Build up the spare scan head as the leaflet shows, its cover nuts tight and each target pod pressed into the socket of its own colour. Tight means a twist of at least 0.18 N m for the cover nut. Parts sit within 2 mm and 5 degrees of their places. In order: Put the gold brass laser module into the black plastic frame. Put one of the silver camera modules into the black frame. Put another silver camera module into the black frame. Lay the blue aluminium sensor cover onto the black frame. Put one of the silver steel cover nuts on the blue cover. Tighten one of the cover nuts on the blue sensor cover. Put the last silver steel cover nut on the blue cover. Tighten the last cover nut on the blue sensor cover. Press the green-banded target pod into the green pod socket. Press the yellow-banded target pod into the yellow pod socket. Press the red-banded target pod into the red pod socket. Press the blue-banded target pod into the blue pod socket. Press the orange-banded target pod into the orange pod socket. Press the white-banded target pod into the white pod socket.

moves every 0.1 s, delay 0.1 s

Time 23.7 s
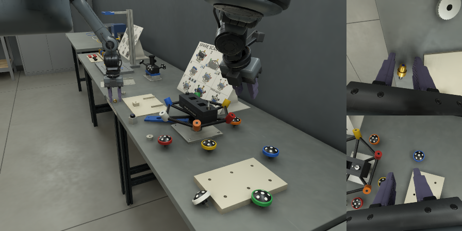C525 R555566434538582543576500435036e521491331 L425630579501600496599500513036e390495569

hold
hold
hold
hold
hold
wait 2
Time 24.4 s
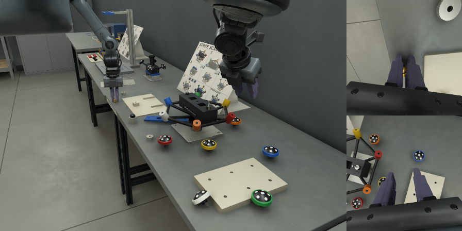C525 R555566434538582543576500435036e521491331 L425630579501600496599500513012e390495569

L501497499
L501487499
L500477500
L499473501
L500480501
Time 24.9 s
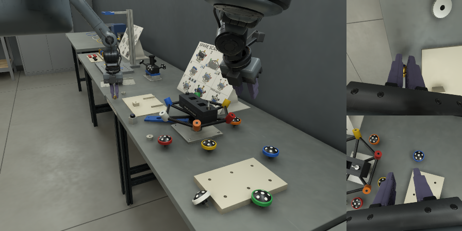C525 R555566434538582543576500435036e521491331 L425623579501600496599500513011e386492569

L500491500
hold
hold
hold
L508492494503503498500
L516484488506506495500
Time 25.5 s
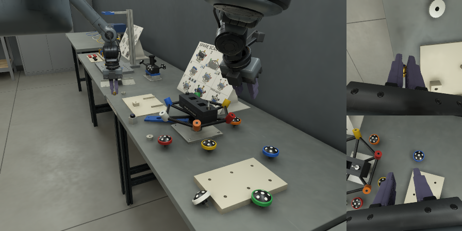C525 R555566434538582543576500435036e521491331 L425619579501600496599500513011e382490568

L523479484508508492500
L528476481509510490500
L530477479510512490500
L530481478511512490500
L531484477511511490500
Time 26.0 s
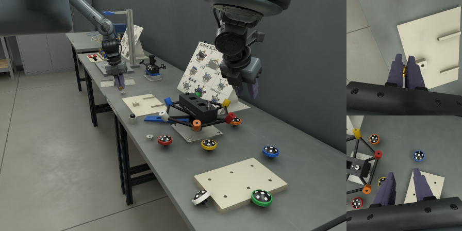C525 R555566434538582543576500435036e521491331 L438608570516598510599485495011e374486566

L531486477510511489500
L531488477510512489500
R500500500 L531490477511512490500
L532492477511512490500
L532492476511512489500
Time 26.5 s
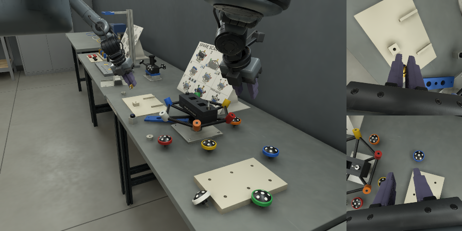C525 R555566434538582543576500435036e521491331 L455600557538589523590470469011e375487567

L530492476510511489500
L530492476510511489500
L531491476511512489500
L531491475511512489500
L531491476511512490500
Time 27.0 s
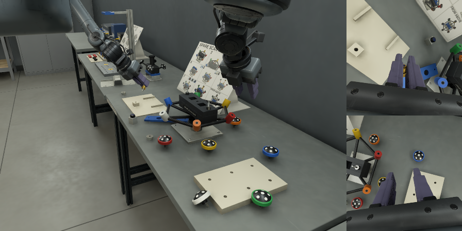C525 R555566434538582543576500435036e521491331 L472596544561574529573462443011e386495568

L531491476511512489500e526529495
L531490476511511489500
L530490475511511489500
L530490475511512489500
L530491474511512489500
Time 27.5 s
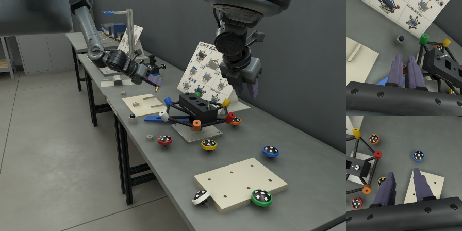C525 R555566434538582543576500435036e521491331 L489590530580554527551464422011e400509565

L530491474511512489500
L530491474511511490500e527517489
L530490475511511490500
L530490474511512490500e518515488
L528491473510512490500e513516488
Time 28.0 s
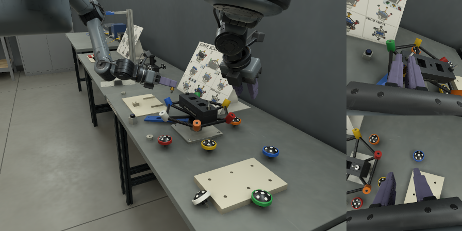C525 R555566434538582543576500435036e521491331 L505585515593532516525474407011e414520559

L528491473510512490500
L528490473510512489500
L528490474510511490500
L524495476510510491500
L520500480508509493500
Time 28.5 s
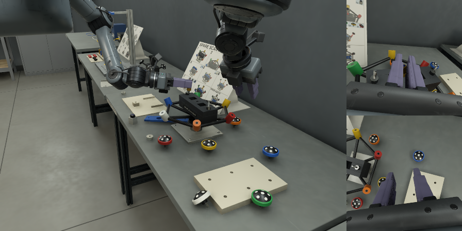C525 R555566434538582543576500435036e521491331 L521580500599511499500491400011e424527552

L511509488504505496500
L504516496502502498500
L500512499
L500504500
hold
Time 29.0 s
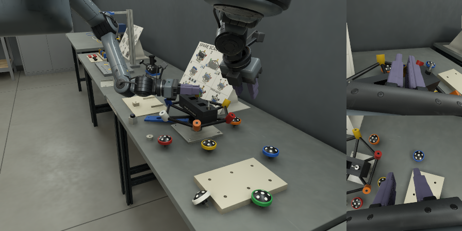C525 R555566434538582543576500435036e521491331 L527584495599504491491500400011e429532546

hold
L500503500
L500506501500500501500e503500498
L500506501
L501505500
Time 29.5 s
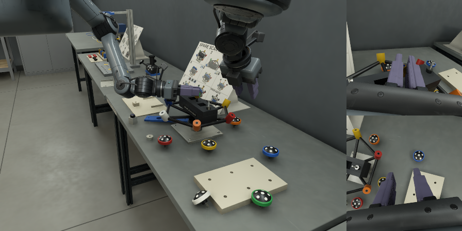C525 R555566434538582543576500435036e521491331 L527586495599505491491500400011e429532546

L500504500
hold
hold
L499505501500500501500
L498509501500500502500
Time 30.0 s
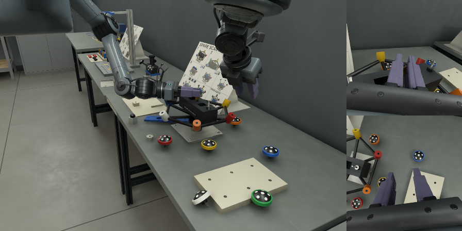C525 R555566434538582543576500435036e520491331 L527587495599504491491500400011e430532545

L498512500
L497511500501500503500
L497511500
L497508501
L498504501
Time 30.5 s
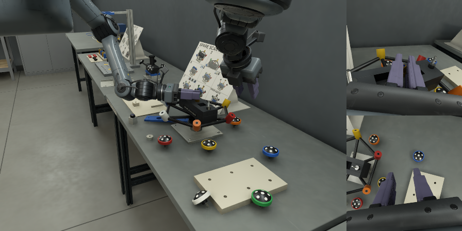C525 R555566434538582543576500435036e521491331 L527589495599505490490500400011e429534544

L498502501500500501500
L498500501500500500500
L499499500
L499499501500499500500
hold
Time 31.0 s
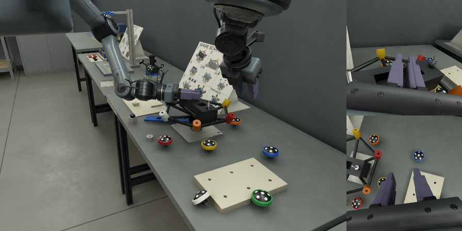C525 R555566434538582543576500435036e521491331 L527589495599505490490500400011e429534544

hold
hold
L499499500500500500520
hold
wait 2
L500500501
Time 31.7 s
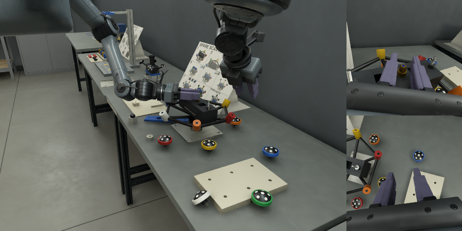C525 R555566434538582543576500435036e521491331 L527589495599505491491499400031e429534544

hold
L495498502501501502500
L486495504502503505500
L475493508504506509500
L467493510505507513500
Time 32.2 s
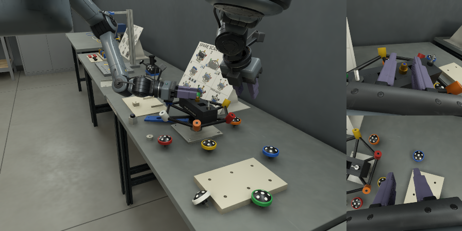C525 R555566434538582543576500435036e520491331 L523588496599511488488501401031e427530548

L462496511505508515500e466464532
L460500510505509515500e457467528
L459502510506509515511e456467523
L459503511506509515500e463465518
L459504511505509516521e463465514
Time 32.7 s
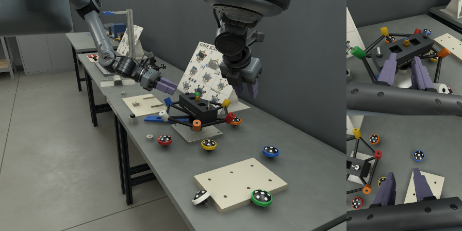C525 R555566434537582544576500435036e520491331 L501587502589539477472507404031e409512564

L458504511505509516500e460469509
L458504512506510516500e460470506
L458505512506510516500e466472503
L458507513506509516500
L458511513506509516500
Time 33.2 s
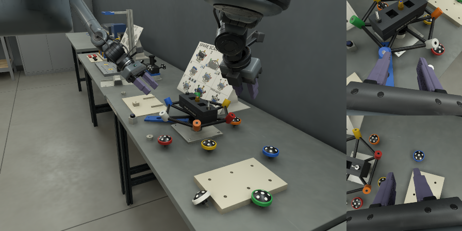C525 R555566434538582543576500435036e520491331 L478589509569566469454506411052e389495568

L458519512506509516500
L459527512505508515500
L466530511504507513500
L475528508504505510500
L486519504502503505500
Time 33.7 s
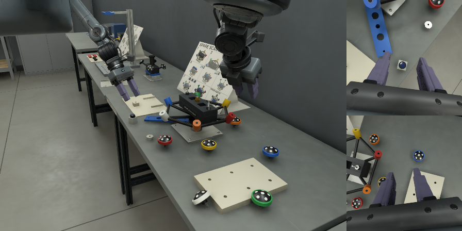C525 R555566434538582543576500435036e520491331 L458602515545584468441501419052e381490568

L494509501501501502500
hold
hold
hold
L503513498500503501500
L506526496500505501500
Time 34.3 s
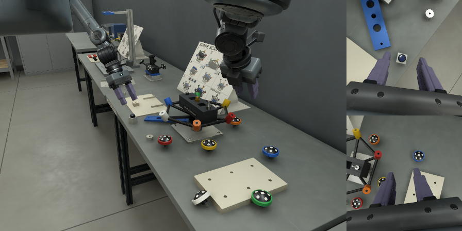C525 R555566434538582543576500435036e521491331 L455605516542585469440500420052e382492568

L508530495500505500500
L507529495500504500500
L505525497
L504518498
L501509499
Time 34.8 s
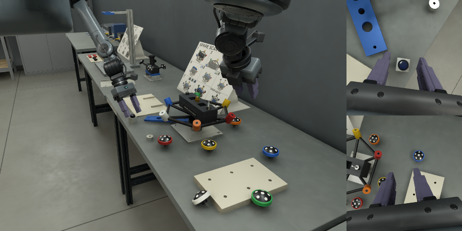C525 R555566434538582543576500435036e521491331 L459620514538586466434499425052e395501568

L500502500
hold
L500500500500500500460
L500500500500500500460
L500500500500500500460
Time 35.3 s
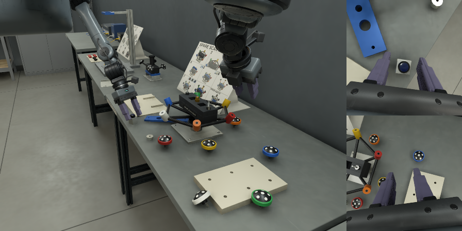C525 R555566434538582543576500435036e520491331 L459622513538586466434500425052e397503567

L500500500500500500460
L500500500500500500469
hold
L500498500
L499489500
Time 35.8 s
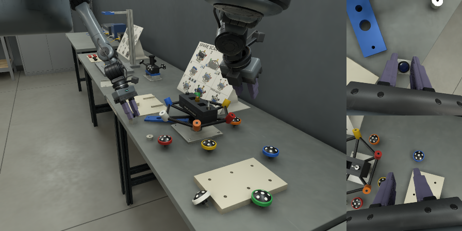C525 R555566434538582543576500435036e520491331 L459622513538586466434500425027e397502567

L498480501
L496476504
L496477504
L498486502
hold
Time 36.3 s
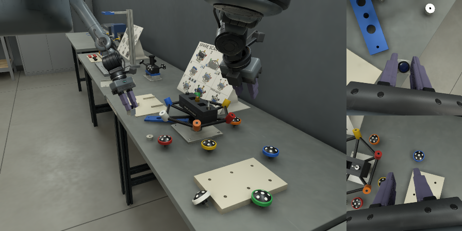C525 R555566434538582544576500435036e520491331 L457612515539586466434500425027e390496568

hold
L500500500
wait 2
L505489498500501500500
L511477496500502500500
L519469494500503500500
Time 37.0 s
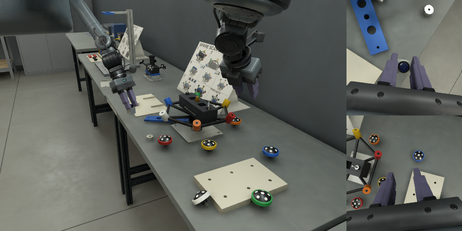C525 R555566434538582543576500435036e521491331 L458610514538586466434500425027e389495568

L526466490500504500500
L532467487500506500500
L537471485500506500500
L541478483500507500500
L543484482500507500500
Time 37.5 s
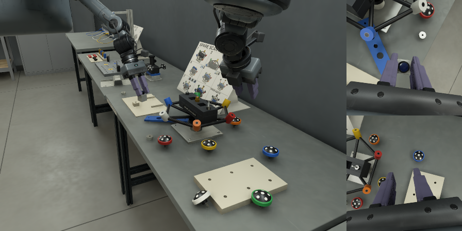C525 R555566434538582543576500435036e521491331 L473592508535586463428500431027e396492570

L544488482500507500500
L545491482500508500500
L545493482500508500500e551498490
L545493482500507500500e549498487
L545492482500507500500e546499484
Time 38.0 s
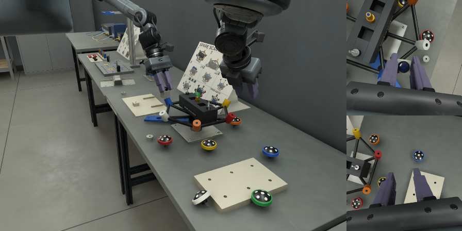C525 R555566434538582543576500435036e521491331 L497586498529586458418500442027e422493566

L544493482500507500500
L545493482500507499500
L543494483500507500500
L537497485500506500500
L528502489500505499500
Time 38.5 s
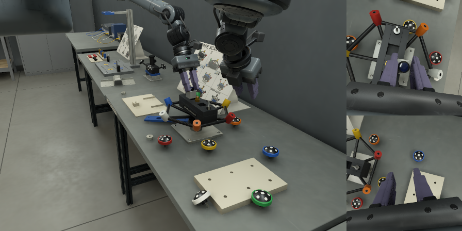C525 R555566434538582543576500435036e521491331 L522582488523586454411499454027e447493555

L515510494
L505516498500501500500
L500512500
hold
hold
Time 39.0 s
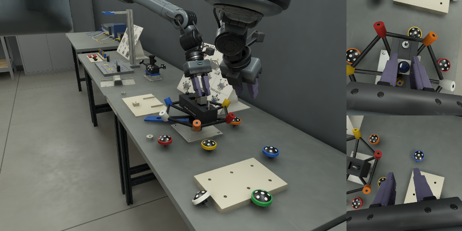C525 R555566434538582543576500435036e520491331 L530587484521586453409499459027e455495548

L500500500
hold
L500503500
L500506500
L500507499
L501506499
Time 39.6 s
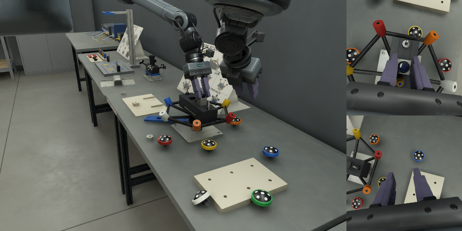C525 R555566434538582543576500435036e521491331 L530589484521586453409499459027e455496548

hold
hold
hold
L500505500
L500509500
